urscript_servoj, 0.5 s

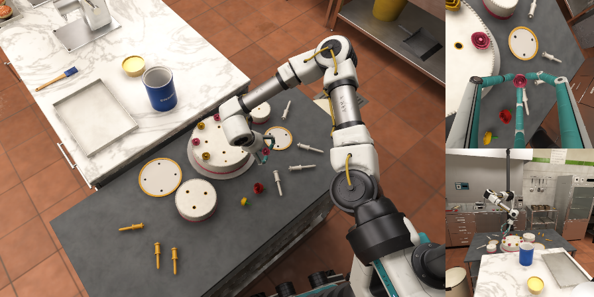R joints 59 114 -90 112 -98 85 50, 85 -587 100, -45 -14 -88, -62 76 20, 28, tips 0 -20 199, 19 10 199, -18 10 199. Torso joints 441. Base. Camera 398 22 1258, -12 -50 -86, -96 28 -3
servoj([1.0298, 1.9810, -1.5768, 1.9632, -1.7154, 1.4837, 0.8713])
rq_move(214)
set_thumb([0.000, -0.020, 0.199])
set_index([0.019, 0.010, 0.199])
set_middle([-0.018, 0.010, 0.199])
set_torso([0.441])
set_base([0.000, 0.000, 0.0000])

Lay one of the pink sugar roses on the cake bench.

servoj([0.8608, 1.8251, -1.7092, 1.9676, -1.8833, 1.5065, 0.9473])
rq_move(237)
set_thumb([0.000, -0.016, 0.198])
set_index([0.015, 0.008, 0.198])
set_middle([-0.015, 0.008, 0.198])
set_base([0.000, 0.000, -0.0003])
